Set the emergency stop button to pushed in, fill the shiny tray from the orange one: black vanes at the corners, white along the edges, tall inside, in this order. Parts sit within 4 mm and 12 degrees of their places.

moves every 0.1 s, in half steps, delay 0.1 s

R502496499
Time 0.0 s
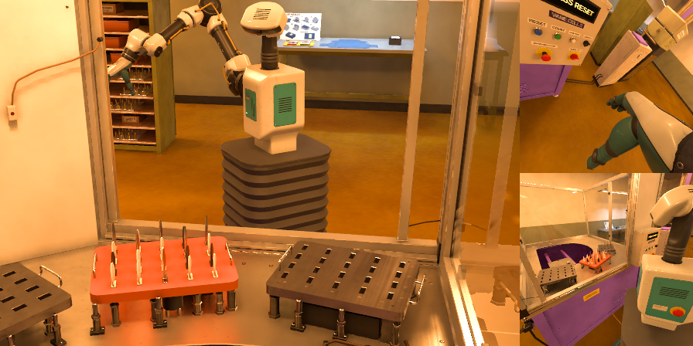C520 R366638832500600500411500454096t515488623i521606624m504606625r487607622l472604602e451566889

R502490499
R502476499e499486506
R503460497e499466504
R501442496e500448500
R501438496e501444494
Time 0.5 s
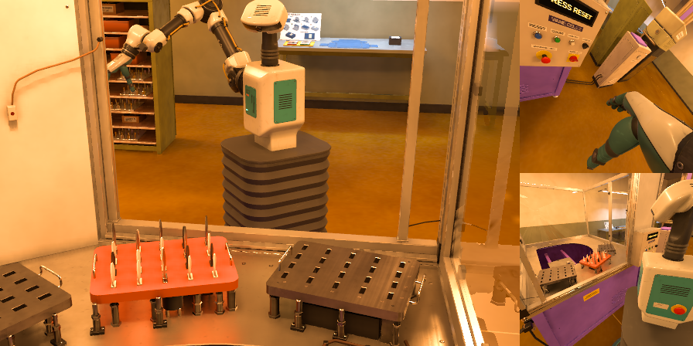C520 R367633832500600500411500454096t515488623i521606624m504606625r487607622l472604602e452563889

R500442498e501448496
R500450498e498456501
R500456498e495460505
R500464498e491466512
R501478496e490480514
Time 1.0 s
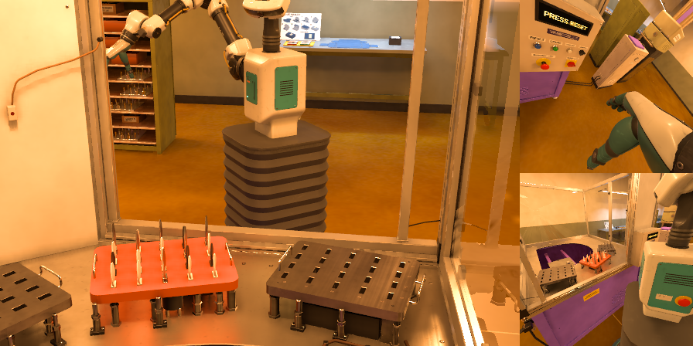C520 R367620832500600500411500454096t515488623i521606624m504606625r487607622l472604602e453549887

hold
hold
hold
hold
hold
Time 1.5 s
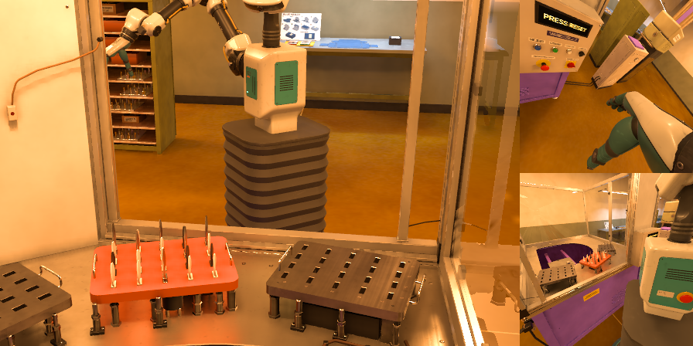C520 R366619832500600500411500454096t515488623i521606624m504606625r487607622l472604602e451546888

Rt502501500i500502499
Rt527518502i501506497m500506499r500502499
Rt554548492i503523487m500519496r499511496l498503498
Rt557576473i505533478m500534487r497525488l495507495
Rt527590455i505534474m500534484r496529483l491514488
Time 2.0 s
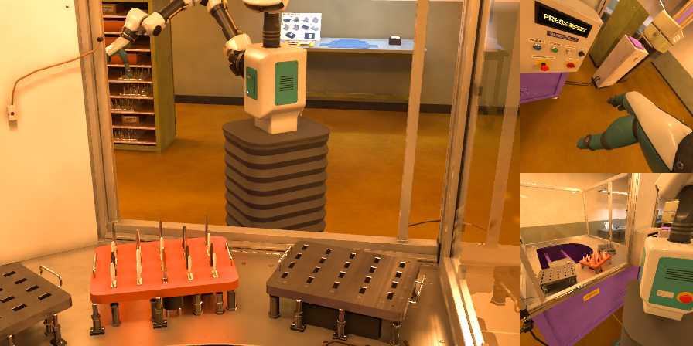C520 R366619832500600500411500454087t555515623i523616620m504619623r487613619l471605602e452546888

Rt491574457i503522480m501527482l490515486
Ri501509490r498510492l493513488
Rt488514492i500500499r499505495l496506494
Rt494498503i495483514m499486511r500498502
Rt494483511i491454526m499443522r501462518l501485510
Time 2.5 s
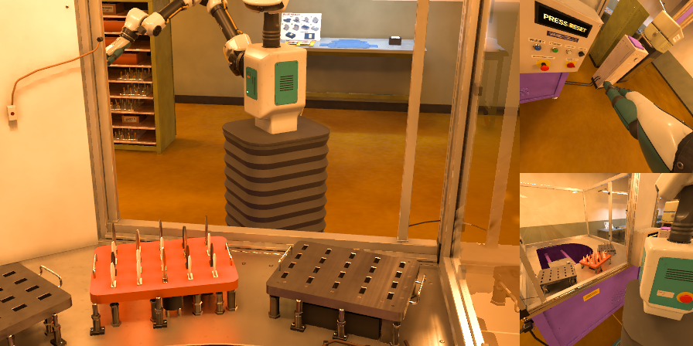C520 R366619832500600500411500454029t561601575i526638603m505652604r483640602l461620589e452546888

Rt484469513i491425522m500403498r505416505l508446514
Rt473458505i496429509m502411464r506409469l515423488
Rt469459494i500456499m503449450r505440450l514437461
Ri501484497r502480461l512472458
Ri500496499r501497486l505496477
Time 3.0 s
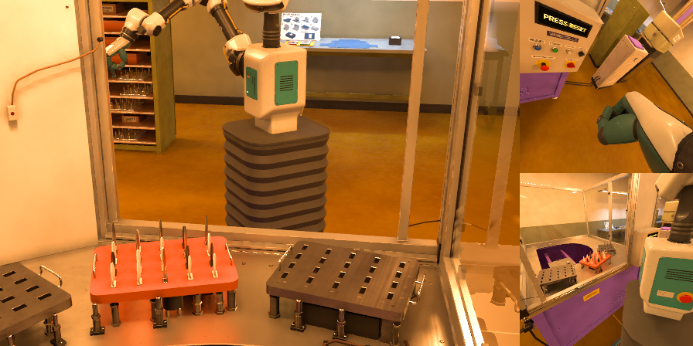C520 R367619832500600500411500454000t531554585i517552626m506545581r489541578l476539573e452546888

Rt493497497i500497499m500499497r501499493l501500493
Rt497499499r500500495l500500498
R500496498m500500499
R498496500498500501500
R498494501
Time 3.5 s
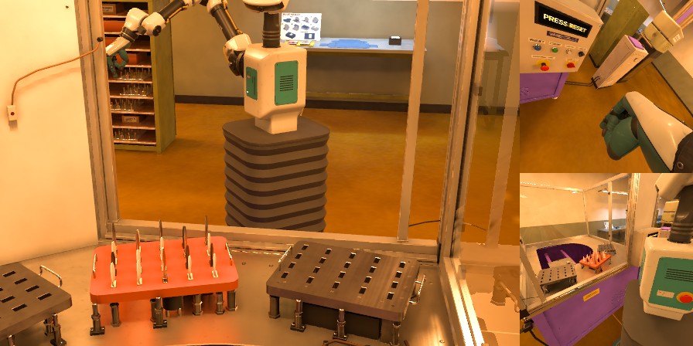C520 R366619832500600500411500454000t521545581i517548625m506543575r490540566l478539560e452546888

R495494503496500501500
R493494504494502500500
R488494505491502502500
R485494509489502503500
R485492511487502503500
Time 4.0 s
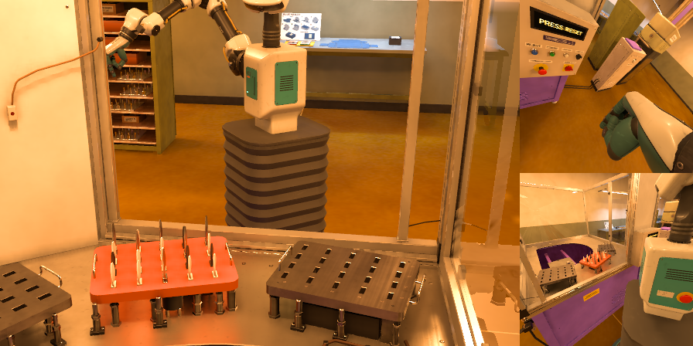C520 R364618833499600494411496455000t521545581i517548625m506544574r490540566l478539560e451549891

R484494513487502503500
R482494514485504502500
R480496515484504504500
R477498517483504504500
R475502518483504504500
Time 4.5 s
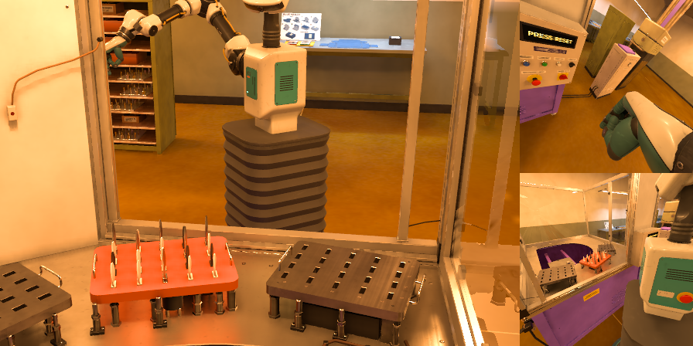C520 R359617837496598482410488458000t521545581i517548625m506544574r490540566l478539560e449559901

R475504518481504503500
R474506520479506503500
R474510522477506502500
R472516522477506502500
R470518521477506502500
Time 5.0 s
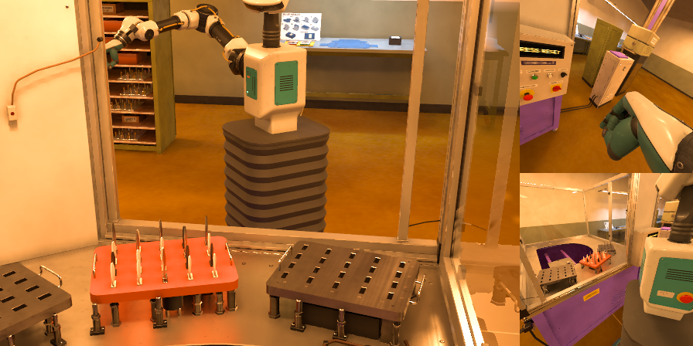C520 R352619842493593464409479465000t521545581i517548625m506544574r490540566l478539560e446575911

R470524519477508500500
R471530517475508500500
R472536514475508500500
R473540510475508500500e489616510
R474546506475508500500e486618499
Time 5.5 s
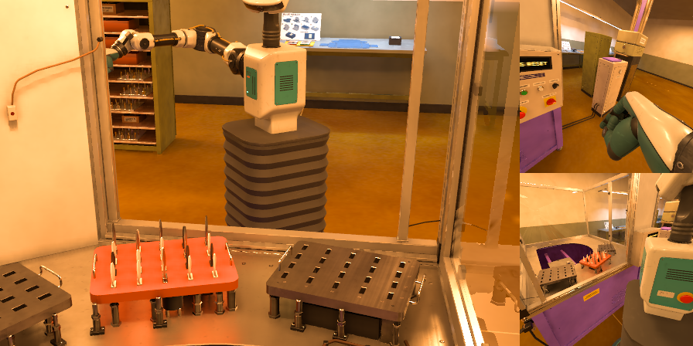C520 R344627846490584446407473475000t521545581i517548625m506544574r490540566l478539560e444597916

R475552500474508498500e486618488
R474558496474508496500
R476560488474508496500
R479564478475508494500
R481570470475508494500
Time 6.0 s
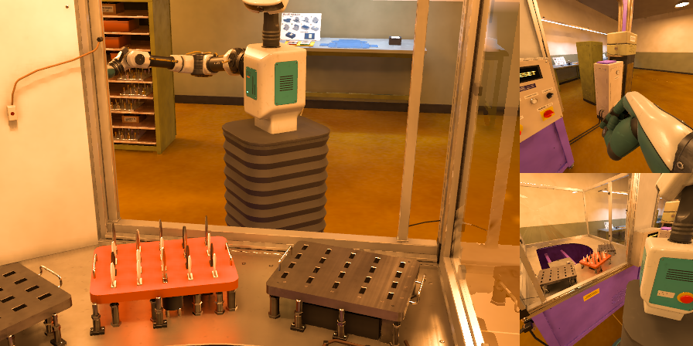C520 R338640845488570430405472488000t521545581i517548625m506544574r490540566l478539560e441625914

R485570461475506492500
R486570455475506492500
R491570446475504492500
R495570437478504490500
R500568428480502489500
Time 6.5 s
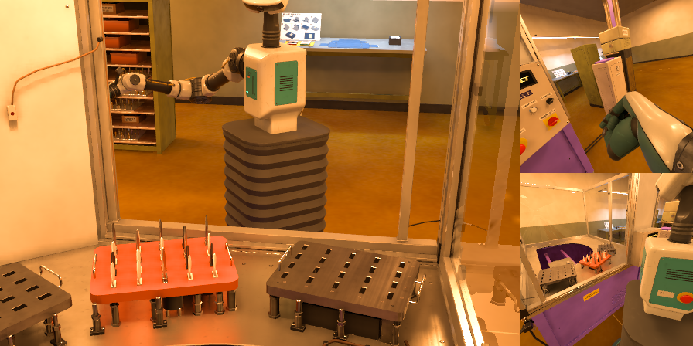C520 R334658834490555417403477497000t521545581i517548625m506544574r490540566l478539560e439650901

R502564420480502489500
R504562417480502491500
R507558413482500491500
R513556408484500490500
R516548405488500491500
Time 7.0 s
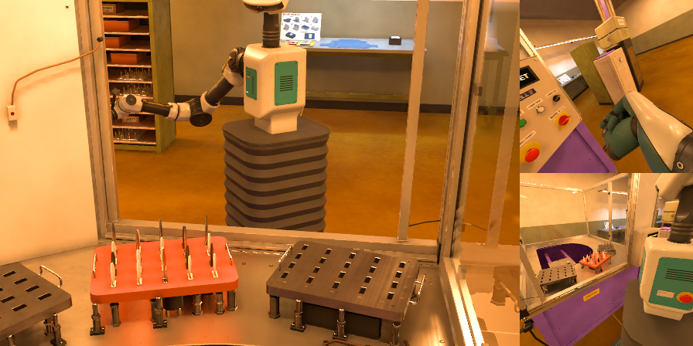C520 R335674814494541409401486501000t521545581i517548625m506544574r490540566l478539560e440668881

R518546403487500493500
R520540404489498493500
R523536407491498494500
R525532407493498494500
R527528410493498496500
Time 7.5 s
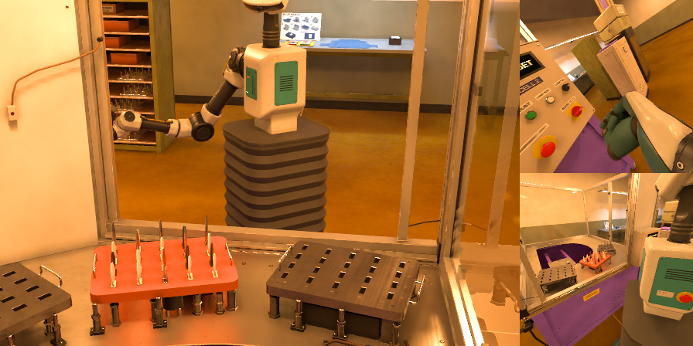C520 R339684791497533406400493501000t521545581i517548625m506544574r490540566l478539560e443678860

R528520414493498496500
R529518419495498497500
R529514425497496495500
R528510429497496497500
R527506435497498497500
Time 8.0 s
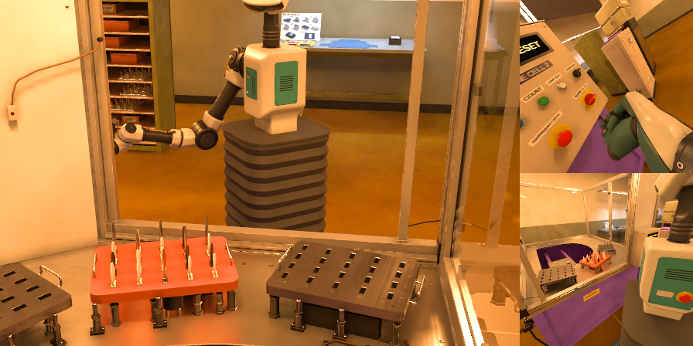C520 R346690771501528404400497498000t521545581i517548625m506544574r490540566l478539560e447681843

R525506442497498497500
R523502450
R519500457498498500500
R517498465498498500500
R513498472
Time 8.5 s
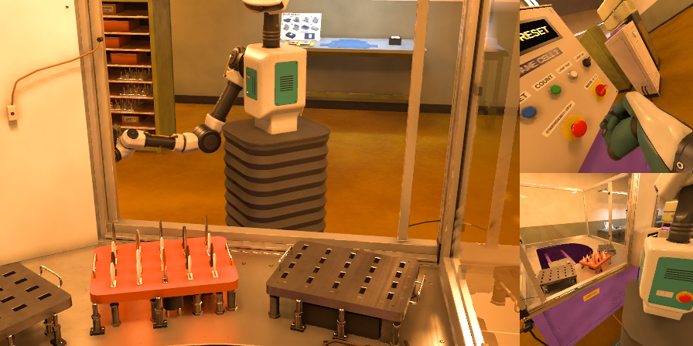C520 R351691758503526403400499497000t521545581i517548625m506544574r490540566l478539560e450682833

R511498482
hold
R505496497
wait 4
R505494497
hold
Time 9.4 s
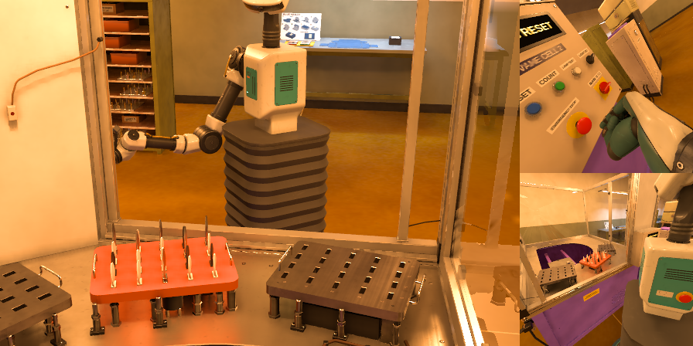C520 R352692755503525403400499496000t521545581i517548625m506544574r490540566l478539560e451682830

hold
R504496499
hold
hold
R501496486
R500496469
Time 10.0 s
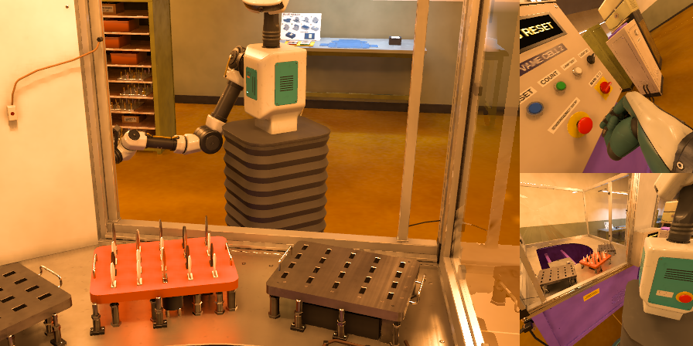C520 R352691754503525403400499496000t521545581i517548625m506544574r490540566l478539560e452682830

R497494448
R495494437
R496494443
R498496458500500500500
R499496473i500498500
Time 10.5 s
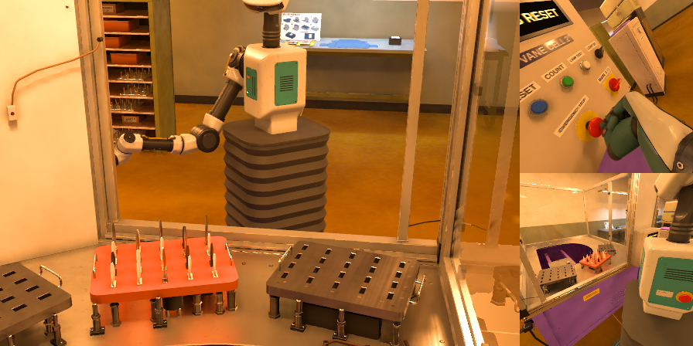C520 R351691743503525403400499497000t521545581i517547624m506544574r490540566l478539560e449678821

R501496473i500499500
R501496482i500501500
R505496487
R509494504i499505502
R514494528i499503501
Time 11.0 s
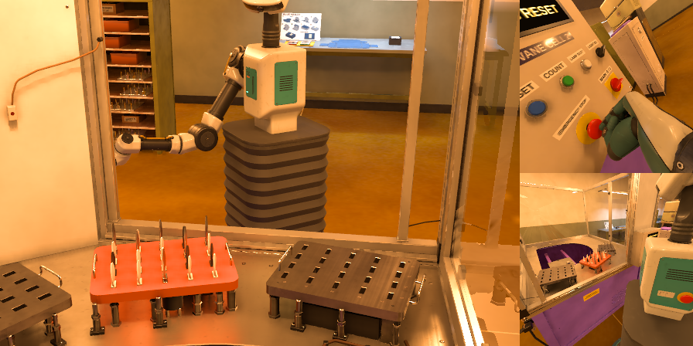C520 R350691741503525403400499497000t521544580i518545623m506544574r490540566l478539560e448676819

R516486566500498502500i500502501
R519470596500494506500i500501500
R519434587502490515500i500501500
R518402560507484522500
R520382534507480529500i500498500
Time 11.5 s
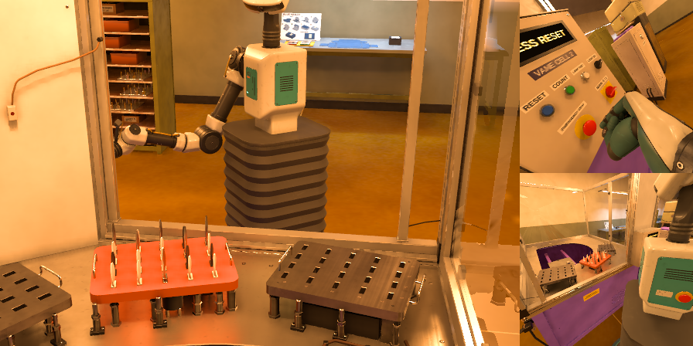C520 R354683757506527404401493492000t521544580i517548624m506544574r490540566l478539560e451682831

R523378524509478531500i500497499
R530378522509478531500
R533380525511478532500i500501500
R543386527513476532500i500501500
R549392527515476533500i500500501
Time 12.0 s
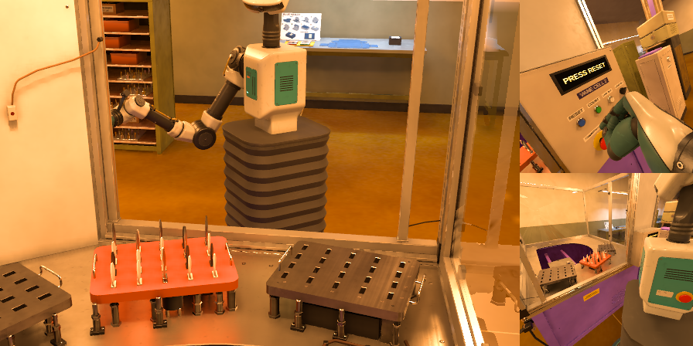C520 R360655764514537408409469474000t521544580i518546624m506544574r490540566l478539560e445680840

R555402526515478533500i500499500
R560412523515478533500
R564424522517478531500i500500501
R568432523519480532500i500502501
R570440526521480532500
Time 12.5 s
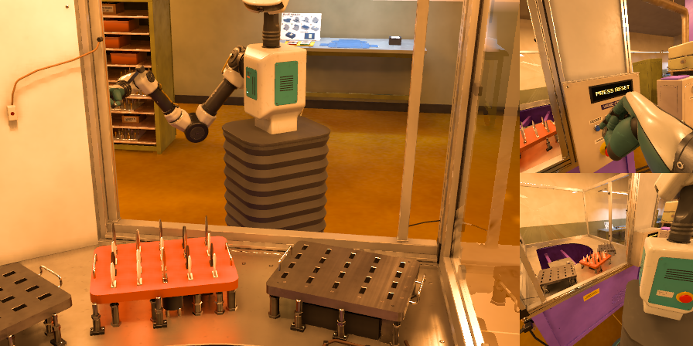C520 R374635771518554418426452453000t521544580i517547624m506544574r490540566l478539560e437675849

R570448526521480532500
R570454526523482531500
R572460524523482531500
R572464524523482531500
R570470524522484528500
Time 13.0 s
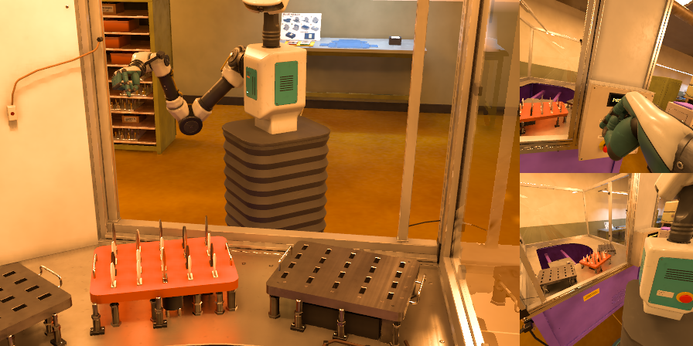C520 R390624778512572432449445433000t521544580i518548625m506544574r490540566l478539560e432670857

R557474519517486523500
R542480513512490517500
R523490506
R511494499503498503500
hold
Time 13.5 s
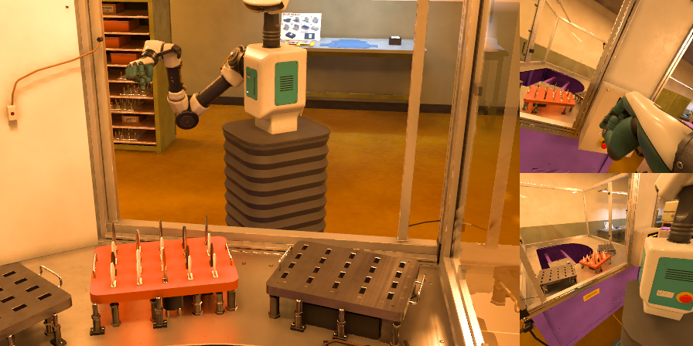C520 R400620783505580441463446424000t521544580i518548625m506544574r490540566l478539560e428665862

R501496496
hold
hold
Rt500500502i499503501m500500501
Rt499498518i499517504m499501512
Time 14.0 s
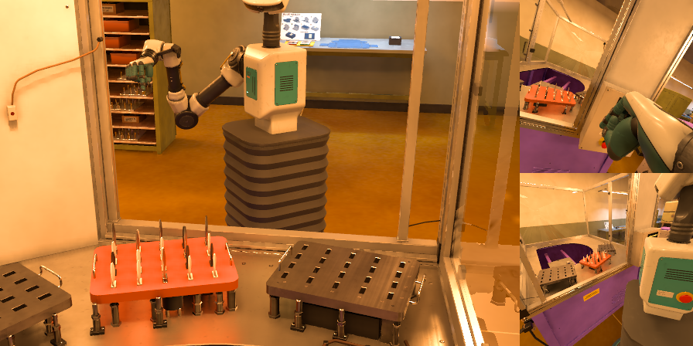C520 R400620783505581441463447424000t521544580i517548625m506544574r490540566l478539560e428665861

R503498497t497481538i501535504m498514535
Rt495458541i502548500m499537547l501500500
Rt495447525i505540496m501557537
Rt497462507i506527495m502545517
Rt499479498m502528502
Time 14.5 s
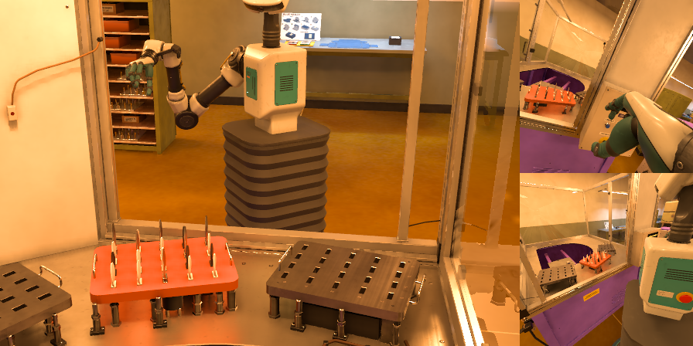C520 R400621783505581441463447424077t515500625i520597627m505587625r490540566l478539560e428665861

Rm501512499
hold
Rm500503500
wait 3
B501501504
B503502511
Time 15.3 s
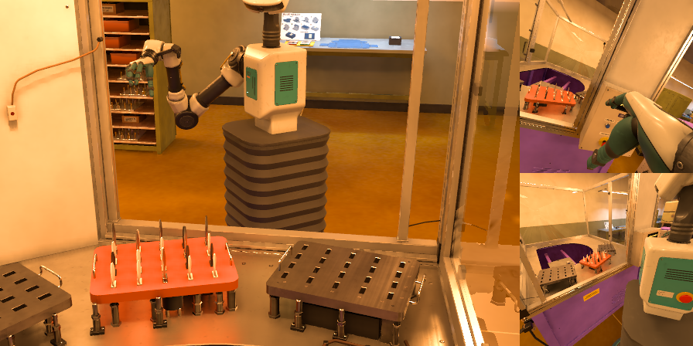C520 R400620783505581441463447424096t515488623i523604625m507606625r490540566l478539560e428665861

B506503518
B508505526
B510507534
B512508542
B514509548
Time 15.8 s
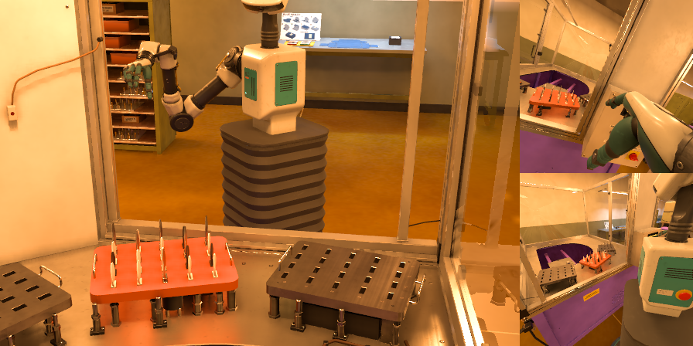C520 R401620771510581442469447421096t515488623i523604625m507606625r490540566l478539560e422665851

B516511554
B518512560
B519513566
B520514570
B521515574
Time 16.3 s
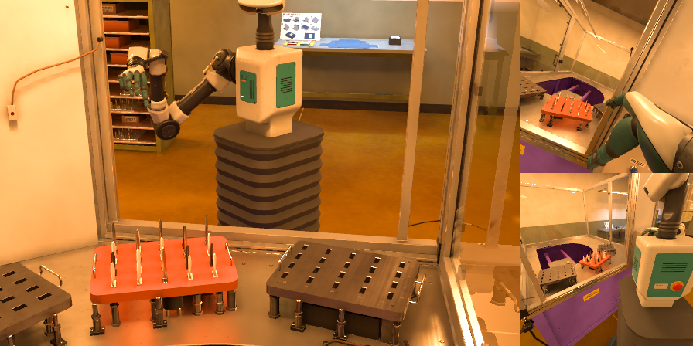C520 R406620740522581445486447417096t515488623i523604625m507606625r490540566l478539560e411665823

B523516579
B523517582
B524518585
B524518585
B525518587
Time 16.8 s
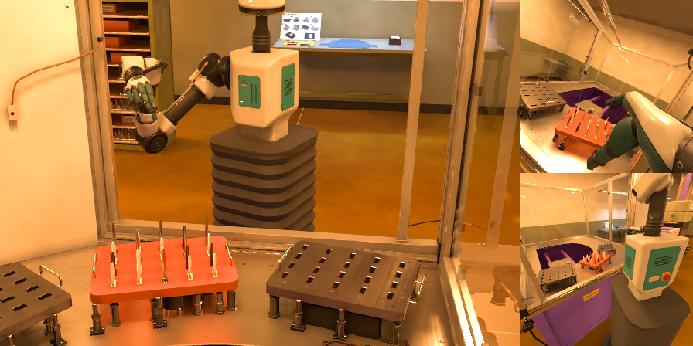C520 R424621699537581454510447416096t515488623i523604625m507606625r490540566l478539560e405665780

B525518586
B525518587
B524517585
B523517582
B522516579
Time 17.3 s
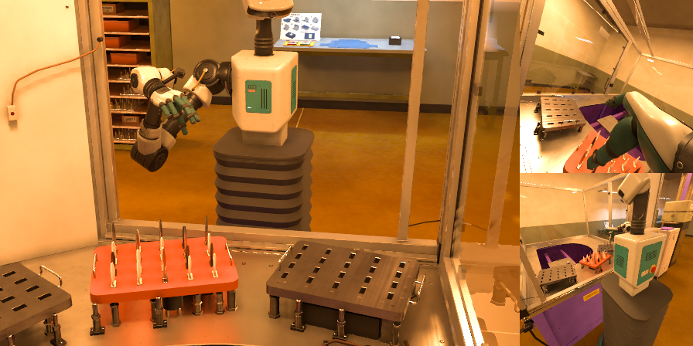C520 R457621663549581467536447423096t515488623i523604625m507606625r490540566l478539560e413665734

B522516576
B520514571
B520514568
B518512562
B516511555
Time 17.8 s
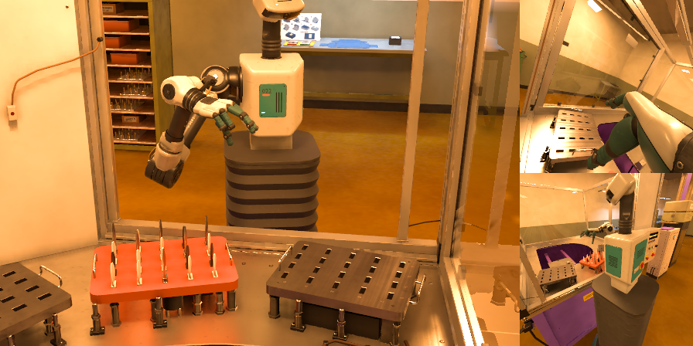C520 R493621641556581482556447436096t515488623i523604625m507606625r490540566l478539560e431665697

B514510550
B513509543
B511507536
B508505528
B506504521
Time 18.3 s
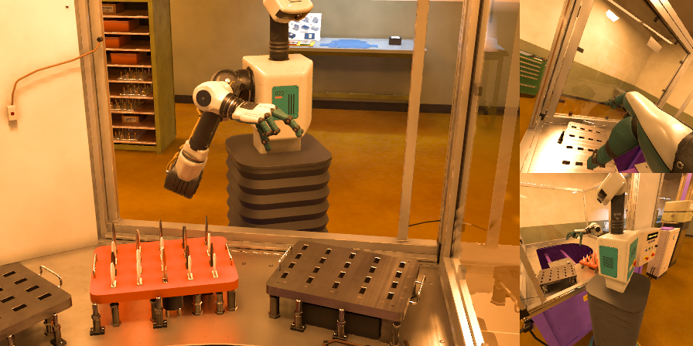C520 R518621633558581492566447447096t515488623i523604625m507606625r490540566l478539560e447665677

B504502513
hold
hold
hold
hold
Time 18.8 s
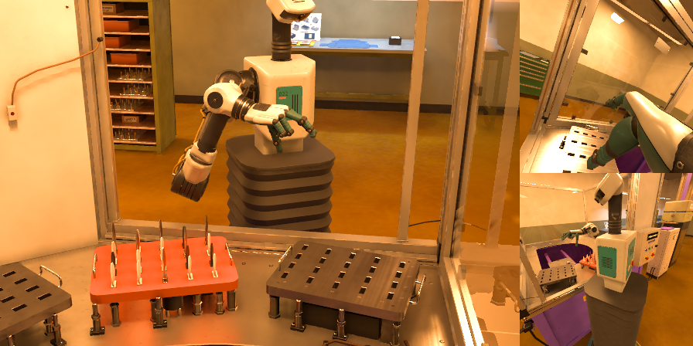C520 R524621631559581494568447450096t515488623i523604625m507606625r490540566l478539560e451665673

hold
hold
R492506490499500504500t500516501i500489500m500488500
R477518478498498510500
R457534458494496517500t500514501i500489500m500488500
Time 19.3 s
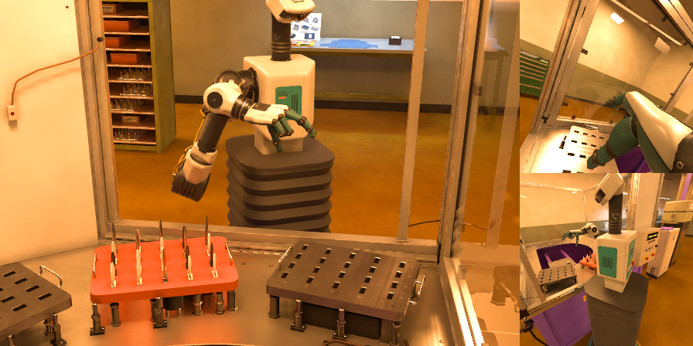C520 R524621631558581494568447450096t515491624i523602626m507604625r490540566l478539560e451665673

R442546444492494523500t500511500i500490500m500488500
R436552436491494527500t500514500i500488500m500488500
R432554435491496527500t500513500i500489500m500488500
R431552437489494526500t500511500i500489500m500488500
R426552440489494526500t500509500i500488500m500488500
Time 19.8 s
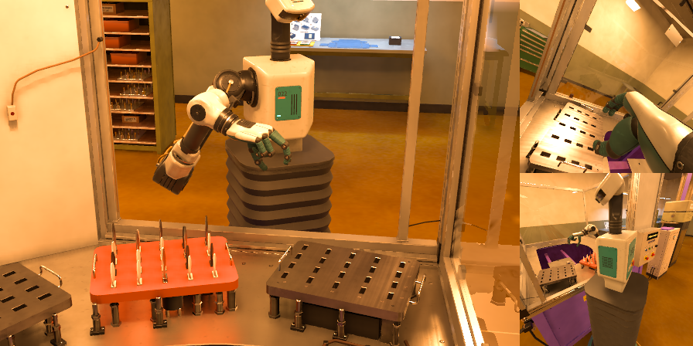C520 R509633617543590491579458456053t515514624i523582626m507583625r490540566l478539560e439659675

R421550445492494525500t500509500i500488500m500488500
R418548450492494523500t500503499i500497499m500498499
R412546455492492523500t501516496i500492498m499492498r500501498l501501498
R409546461492492523500t500502499i500497499m500498499r501500500l501500500
R405542466493490521500t501514496i499491498m500491498r500500498l500500498
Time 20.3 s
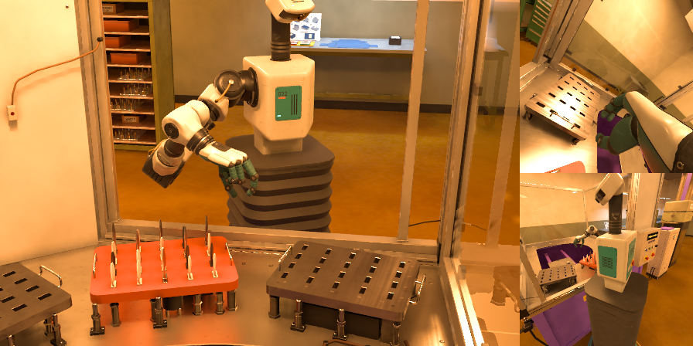C520 R488646603525596486589472463029t515526624i523569625m506571624r490540566l478539560e432654676

R403540469493490519500t499495502i500502501m500500501r500500501l500500501
R401536475494490517500t500505499i500499500m500497500r500500499l500500499
R398536480492490516500t499493502i501504501m500503501r500500501l500500501
R396532488492490516500t500495501i501502501m500502501r500500501
R393530492492490515500t500494502
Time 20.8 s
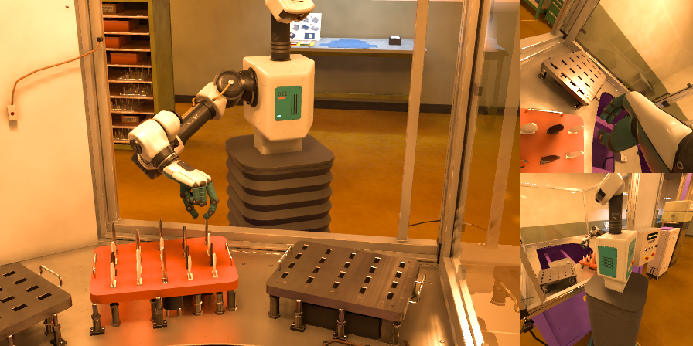C520 R463657595511598482595484473018t515533623i523565624m506565624r490540565l479539559e424648678

R389528497492490515500
R390526501493490513500
R391522508493490513500
R390520510493490513500
R392518512491490510500
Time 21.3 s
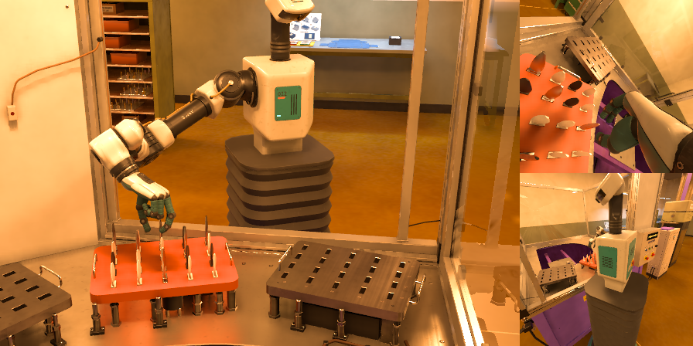C520 R435664593502597476598493482026t515526625i524567626m506567625r490540566l478539559e416640682

R396516513491490510500
R416512514494492509500
R442508510496494507500
R471502507
hold
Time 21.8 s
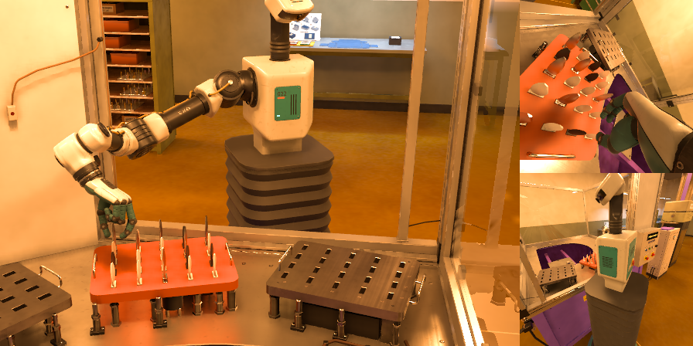C520 R412669595498596471599499489026t515527625i524567626m506567625r490540566l478539559e413635683

hold
hold
R503498503
R503502503t500506500i500494500m500495500
R501518502
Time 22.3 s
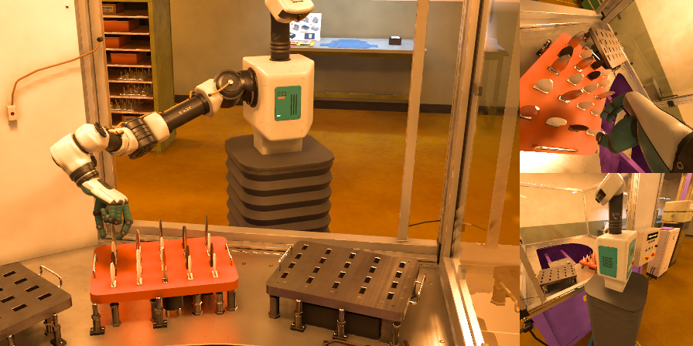C520 R411669595497596471599500490026t515527625i524567626m506567625r490540566l478539559e413635683

R500540502t500506500i500494500m500495500
R500572502500502500500t500505500i500494500m500495500
R500594500t500505500i500494500m500495500
R501584502t500505500i500494500m500495500
R501554502t500505500i500494500m500495500
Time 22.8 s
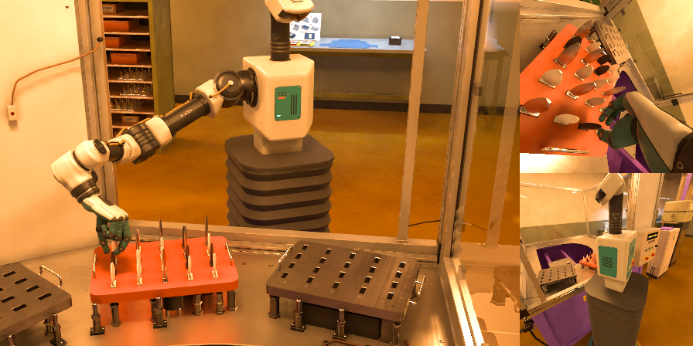C520 R410682595497596471599500489009t515535625i524558626m506560625r490540566l478539559e416640682

R503524503t500505500i500494500m500495500
Rt500500499i499498499m500497500
R503498505t501507498i498496498m500498499
Rt502513495i498495497m500497497r500500497l501501498
Rt502518494i498493497m500495497
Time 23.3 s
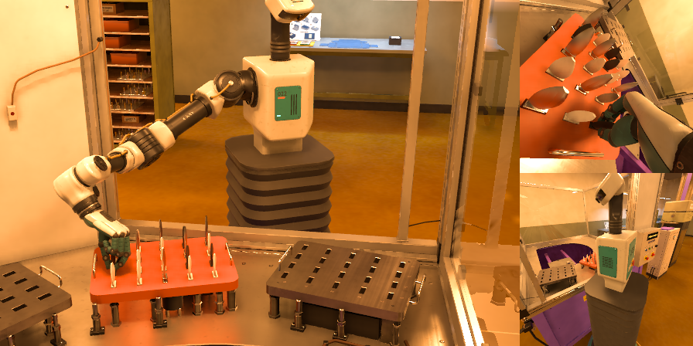C520 R410690595497596471599500489004t515536625i524554626m506555626r490540566l478539559e418642682

Rt502516494r500500497l501501497
Rt502515495i498492497m499494497r500500497
Rr500500497l500500498
Ri498491497r500500497l500500498
hold
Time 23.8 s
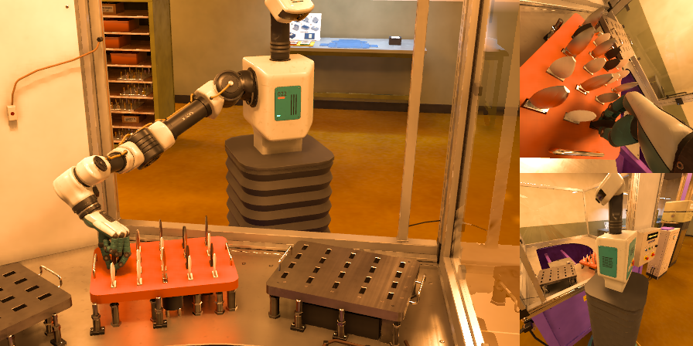C520 R410690595497596471599500489002t515538624i524554626m506556625r490540561l479540556e418642682

R503490503r500501497l500501498
R501482502
R501468502
R503452505r500501498l500501498
R503426505
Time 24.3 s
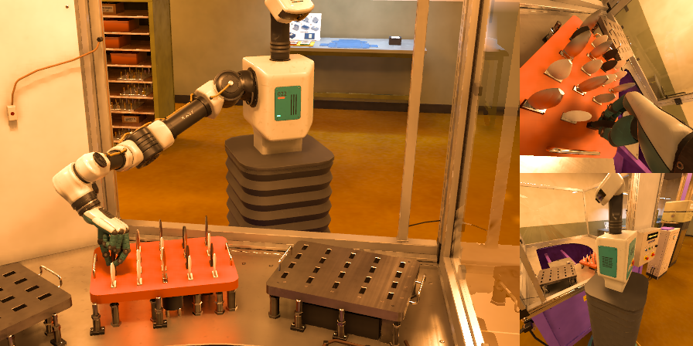C520 R410687595497596471599500489002t515538624i524554626m506556625r490541558l478541553e417641682

R503402505
R503388503r499501499l500500499
R503390503
R503410503
R501436504
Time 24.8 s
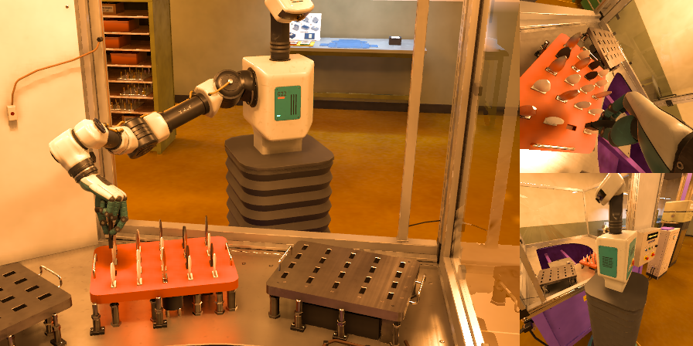C520 R410664595497595470599500489002t515538624i524554626m506556625r490542556l478542551e414634682

R503466505
hold
hold
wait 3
R505498503
hold
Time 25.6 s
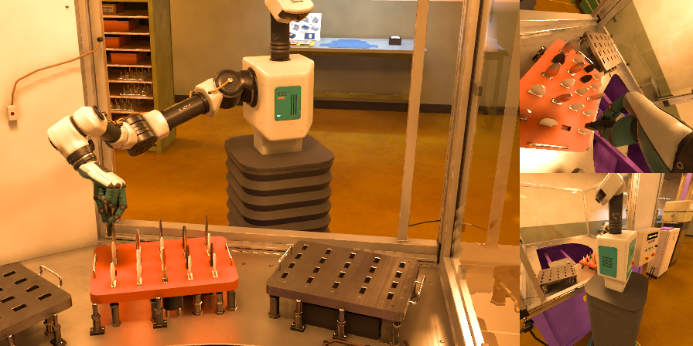C520 R410658595497596471599500489002t515538624i524554626m506556625r490542556l478542551e414631680

hold
hold
B499501501
B494505507
B485513518
B475522530
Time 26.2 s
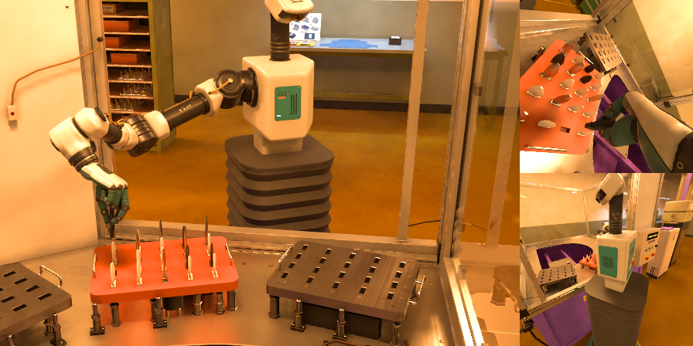C520 R413659594497596471600500490002t515538624i524554626m506556625r490542556l478542551e415631681

B466530540
B460534546
B457536549
B459535547
R496502499 B464531542
